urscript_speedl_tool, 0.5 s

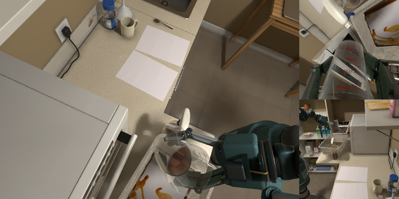R 141 515 21, -76 65 5, 32 42 -85, 115. Camera 858, 11 93 36, 99 -12 0

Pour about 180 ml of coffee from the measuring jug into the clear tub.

speedl(in_tool([0.050, 0.136, 0.122, 0.28, -0.08, -0.58]), a=5)
rq_move(91)
